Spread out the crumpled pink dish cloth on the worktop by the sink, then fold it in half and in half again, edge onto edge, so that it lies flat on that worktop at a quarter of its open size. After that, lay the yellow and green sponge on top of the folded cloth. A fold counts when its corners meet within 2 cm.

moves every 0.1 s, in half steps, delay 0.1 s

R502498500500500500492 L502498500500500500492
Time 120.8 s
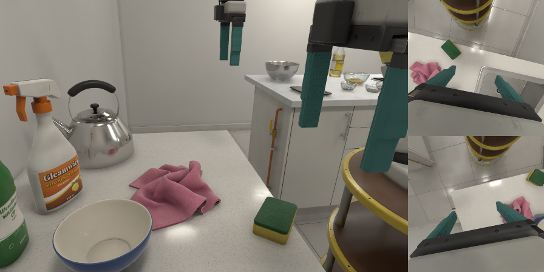C522 R518525449500600500517500401110e607458449 L539532321500600500517500401110e626457338

R498502496500494500500 L498500502
R492506488502486500485 L492506508500498502485
R481512477502474500500 L482512513498496506500
R469520467502458502488 L471516519498496508477
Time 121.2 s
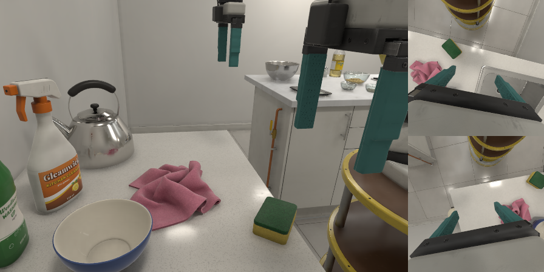C522 R516526446500600501528501404095e604459448 L536533322498600499519500402096e624458338

R461528459504448502500 L461520525498494510500
R460530453506442502492 L457524529498494510492
R456530450506440502500 L457524529498494510500
R456528450504440502492 L457522527498494510493
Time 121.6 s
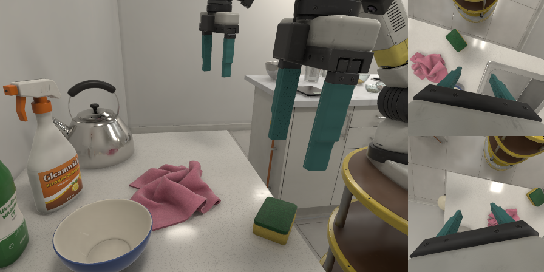C522 R508532437498600504561504421080e598463446 L528538327493600498522499403079e621459340

R456528450504440502500 L455524528498494510500
R456530452504442502493 L455524528498494512492
R456530452506442502500 L457524529498494512500
R456530450506440502492 L457522529498494510492
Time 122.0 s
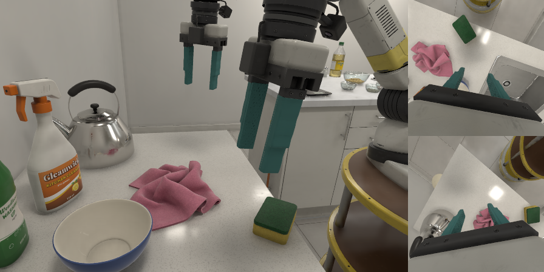C522 R497539426496600505590506456065e588469442 L518544333485599495527499404064e616461342

R456530448504440500500 L457522527498494510500
R456530450506440500493 L459524529498494512493
R458530453508440500500 L463524529500492512500
R458530453508442498492 L463522529500492512492
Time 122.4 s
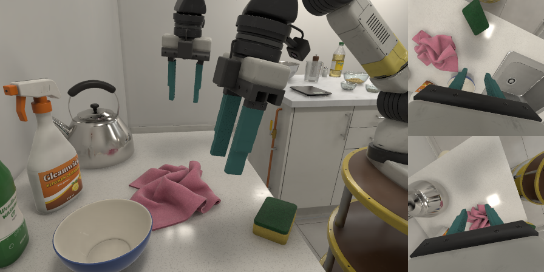C522 R487546415493599507600507501050e578477437 L508549340478597493532500405049e610464345

R456530450508442498500 L463524529498494512500
R456530450508440498493 L463524531498496510492
R458530451510440498500 L463524529500494510500
R456530452510442498492 L463524529500494512493
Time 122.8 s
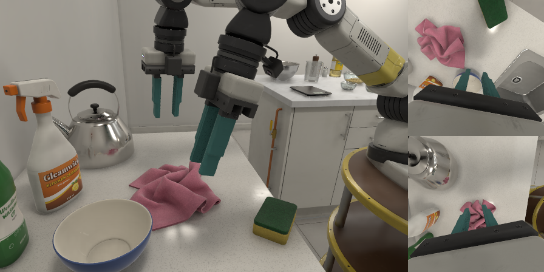C522 R475554403491599511586503550035e565494425 L498555347470595490537502407033e604467350

R456530450508440502500 L465524529498494512500
R458530453508440508500 L465522531498494512500
R461534457508446512500 L465526527500494510500
R467540463508454510500 L465532519500496508500
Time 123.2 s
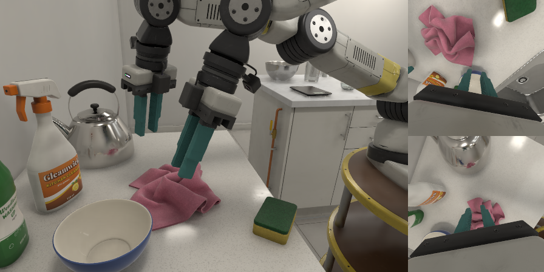C522 R467560394484598511560501580027e560505416 L490560353464593488540504409026e600470355

R479550475506468504500 L470540513500496506500
R492558488502484500500 L476544507500498504500
R500550496500494498500 L482538501
R502534498 L490528498
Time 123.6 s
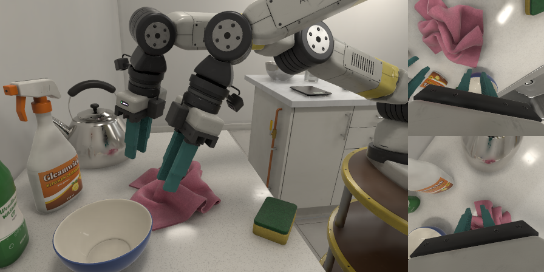C522 R462571389480597511543499590027e559511414 L484570355462591487542505410026e594475358

R504518500500500498500 L496516498
R506506502
hold
hold
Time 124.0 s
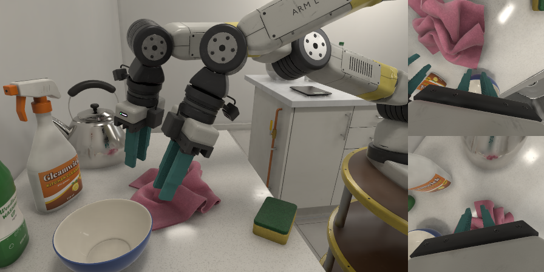C522 R462575389481598511543499590027e558514413 L482573354461591487542505410026e591477358

hold
hold
hold
R510498502 L504496500
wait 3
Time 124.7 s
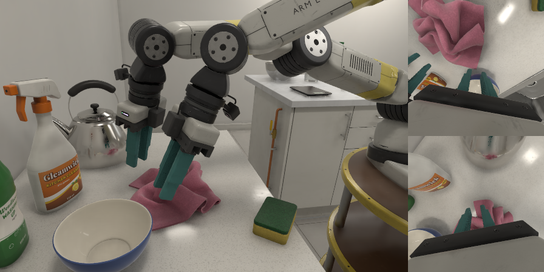C522 R463575389481598511543498590027e558512414 L483572354461591487542505410026e592477358

R502512500502500502500
R498528502
R496544502502500500500
R498556502
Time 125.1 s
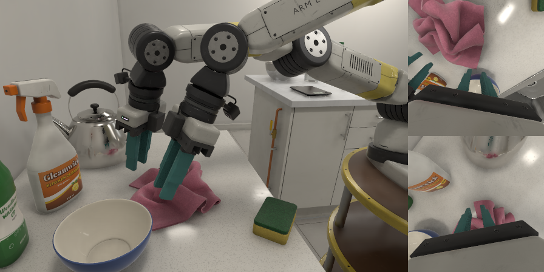C522 R462578389480597511543498590027e558513414 L483572354461591487542505410026e592477358

R502552500502498498500
R504540502502500498497
R504528500
R504518502
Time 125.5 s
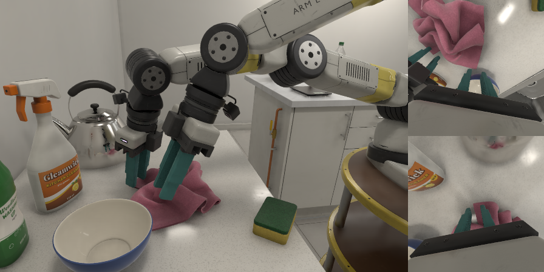C522 R461590389482597513543496590027e556520413 L482572354461591487542505410026e592477358

hold
hold
R506500500500500500495
hold
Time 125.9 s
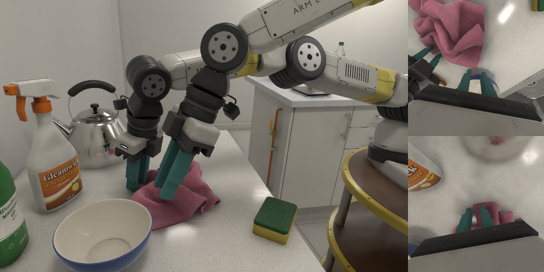C522 R461592389482597513543496590019e556520413 L483572354461591487542505410026e592477358

hold
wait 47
R504500502500500500493
hold
hold
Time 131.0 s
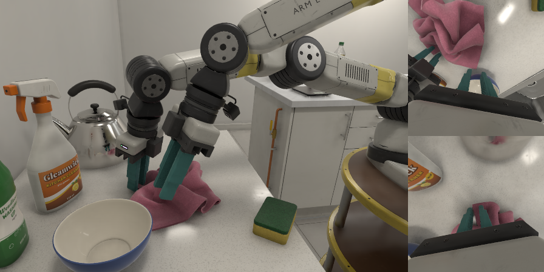C522 R461592389482597513543496590019e556520413 L483572354461591487542505410026e592477358

hold
hold
hold
R504500502500500500494
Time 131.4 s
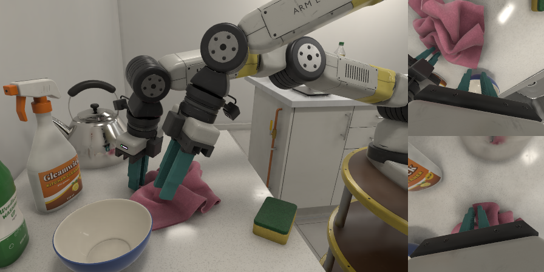C522 R461592389482597513543496590012e556520413 L483572354461591487542505410026e592477358

R506500502500500500494
R506500502
hold
hold
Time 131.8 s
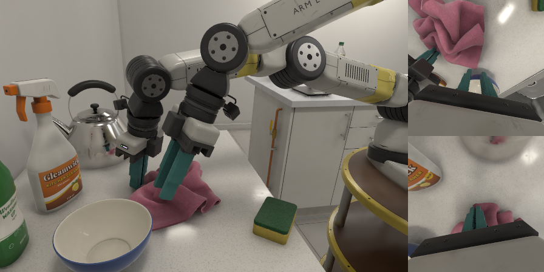C522 R461592389482597513543496590004e556520413 L483572354461591487542505410026e592477358

R504500504
hold
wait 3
R506492504 L500508500
R506482506 L494518500
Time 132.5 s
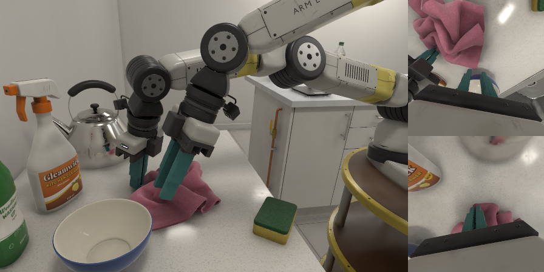C522 R461592390482598513543496590004e556520413 L483572354461591487542505410026e592477358

R504470510 L488530500
R503462516 L486540498
R507462526 L486542496
R509466532 L486540494
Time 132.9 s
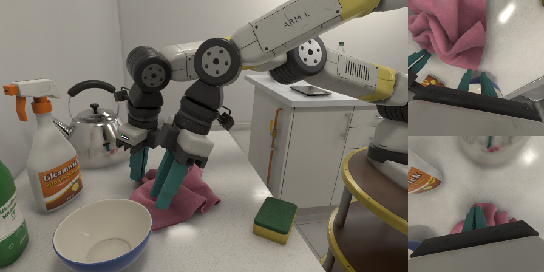C522 R461586392482597513543496590004e556517415 L480579354461591487542505410026e588481358

R509472534 L486536494
R509482532 L488532494
R507490524 L490528494
R507494518 L492522496500500500495
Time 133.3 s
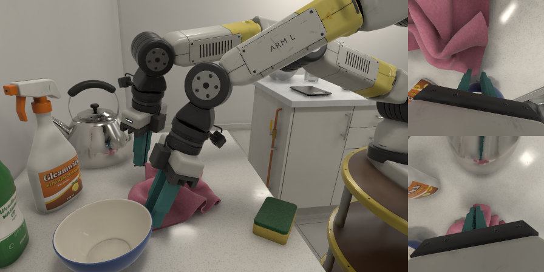C522 R462581399482597513543496590004e558510421 L476587353462591487542505410026e583487358

R508496512 L498514498
L500504498
R504498502 L502500498
hold
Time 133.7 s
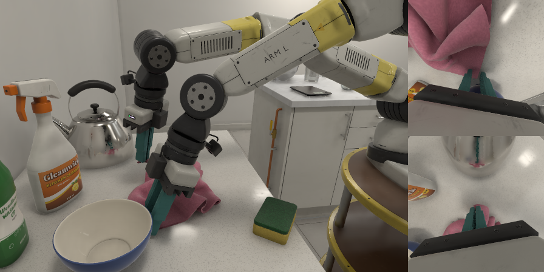C522 R463580402482597513543496590004e558508423 L475591352462591487542505410021e581490358

L502500500500500502494
hold
L502498500
hold
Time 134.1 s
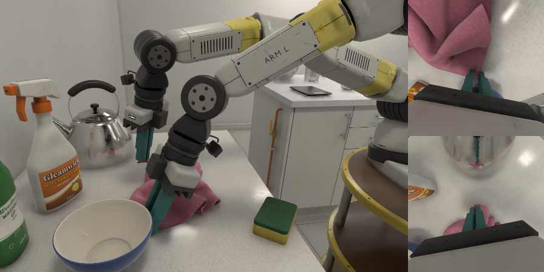C522 R463580402482597513543496590004e558508423 L475591352461591487542505410015e581489358

L502498500500500500495
hold
L502500500
L502500500500500500495
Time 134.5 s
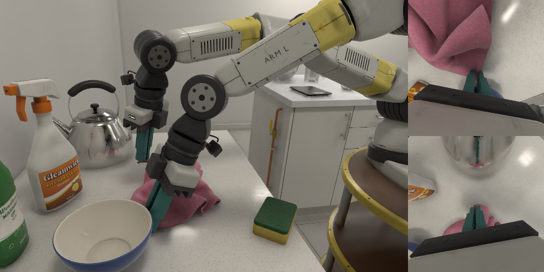C522 R463580402482597513543496590004e558508423 L475591352461591487542505410010e581489358

L502498502500500500495
hold
hold
hold
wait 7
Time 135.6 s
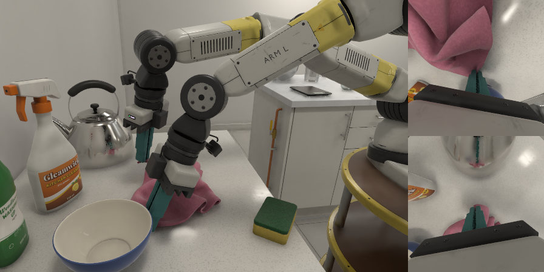C522 R463580402482597513543496590004e558508423 L475591352461591487542505410004e581489358

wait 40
L502500502
hold
hold
hold
hold
hold
hold
hold
R502496500
hold
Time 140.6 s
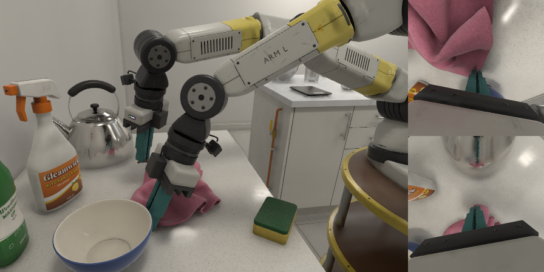C522 R463580402482597513543496590004e558508423 L475591353461591487542505410004e581490358

hold
hold
R498508492
R493516484502500502500
R489526476
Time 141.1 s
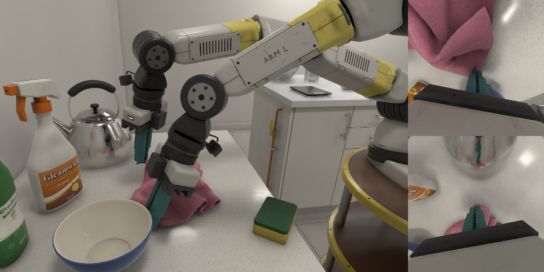C522 R462581401482597513543496590004e558509422 L475591353461591487542505410004e581490358

R487530472502500504506
R489534474
R493530482500500504510 L502498500
R496524490
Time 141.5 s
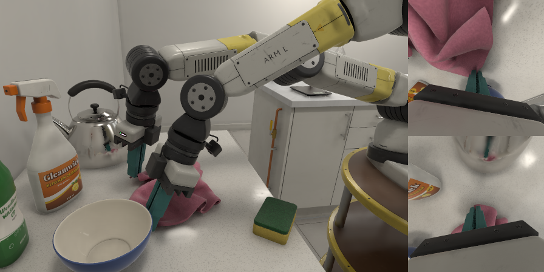C522 R458588395480597514543495590004e556518416 L475591353461591487542505410004e581490359

R502514494500500502519
R504504496
R504494498500498502500
R504488498500498502500
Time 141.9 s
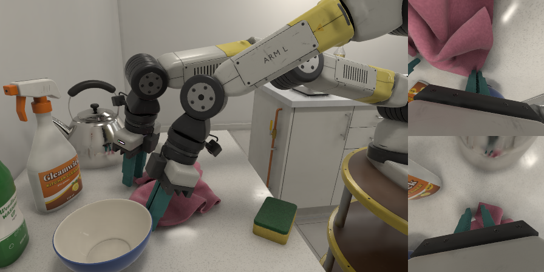C522 R458591393479597514543496590027e555521414 L475591353461591487542505410004e581490359

R504480500500500502500
R504476500
R504476502500500502500
R506486502
